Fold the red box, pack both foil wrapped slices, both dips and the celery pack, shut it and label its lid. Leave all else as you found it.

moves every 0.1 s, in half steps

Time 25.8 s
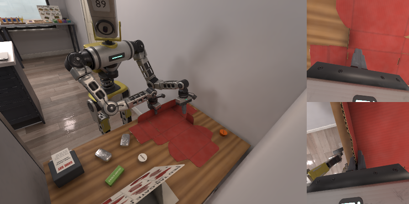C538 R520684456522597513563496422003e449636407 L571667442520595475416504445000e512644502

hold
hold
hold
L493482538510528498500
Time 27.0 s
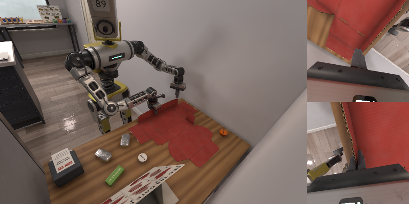C538 R520684456522597513563496422003e449636407 L561662485510599494418511556000e523625548

L474520592518574499500e482436589
L488552555512546500500
L502578512
L522556476
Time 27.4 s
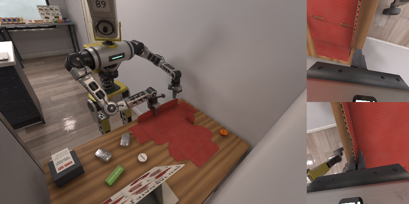C538 R520684456522597513563496422003e449636407 L559674494509600499436506577000e519619559

L536518451498500500500
L529500436496500503500
L512498431497500505500
R498500500 L489500431495500505500
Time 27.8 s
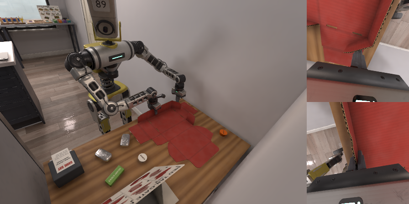C538 R520684455522597513562496422003e449636407 L564675480506600496436507577000e524626546

L470500436
L450500450496500503500
L439498467
L431500490e477518506
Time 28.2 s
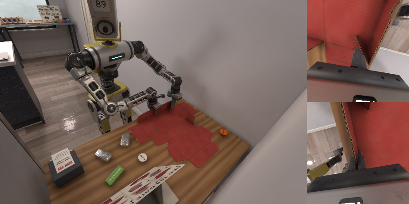C538 R520684455522597513563496422003e449636407 L552675471505600494436507577000e523631540

L436500508
L461500509
L489494504500500502516
L499458494496500511500
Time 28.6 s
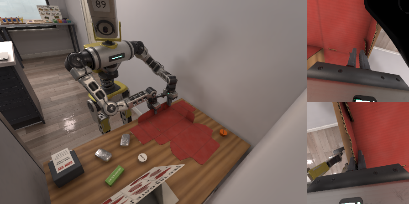C538 R520684456523596514565496424004e448636407 L546673472503600494436507577015e520632542

L498424490491500520533e535466500
L481440508485500527500e531446535
L462480523480500532492e501458561
L466532512484500523500
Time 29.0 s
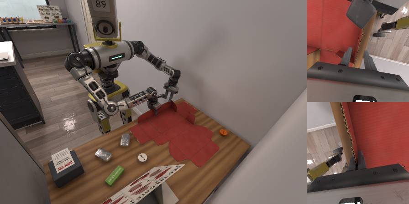C538 R520684456522597513563496423003e449635407 L541664474484597482435504576035e524624549

L480572490493500507492
L484592479
L484588481
L490554490
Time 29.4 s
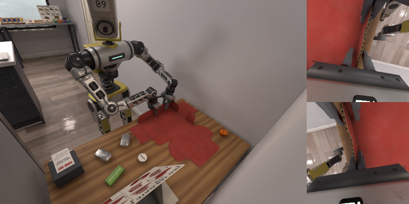C538 R520684456522597513563496423003e449636407 L537683470482596481435503576027e519630547

L498518498500500500472
hold
hold
hold
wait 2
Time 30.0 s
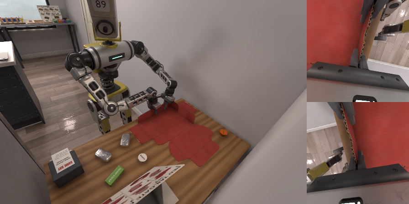C538 R520684456522597513564496423003e449636407 L537684470482596480436504576002e518631547

R502500500502500500525
hold
R500500500
hold
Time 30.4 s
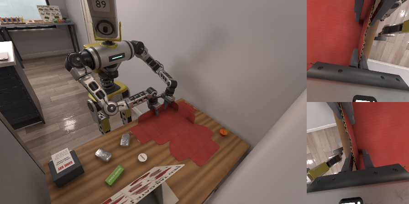C538 R520684455522597514564497423028e449636407 L537684470482596480435504576002e518631547

R494480499
R487444494 L500500500502500500500
R480420491
R478414490
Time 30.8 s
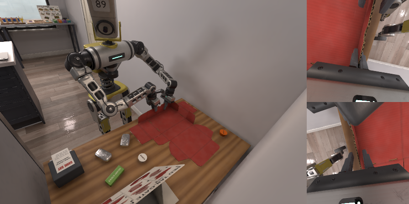C538 R517671454522597514564497423028e449634404 L537684470482596480435504576002e518631547

R468434481496500503491
R445470467490500510500
R431492458484502515486e484494466
R427498457483502517500e488482455
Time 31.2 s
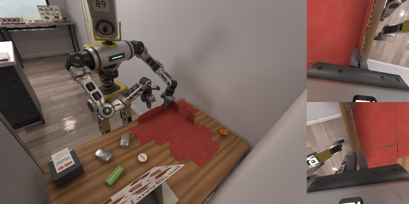C538 R504664447515599506563495423009e447633397 L537684470482596480435504576002e518631547

R427500457483500517491e493472449
R427500457483500517500e494466446
R444524463486500513500e494468454
R476566480493500507500e485492476
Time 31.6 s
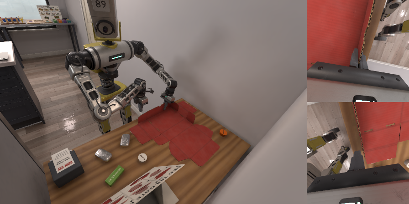C538 R491668439506600495564492423000e445626386 L537684470482596480435504576002e518631547

R507570480e486504492
R530536464
R549506456
R563500464 L500500500
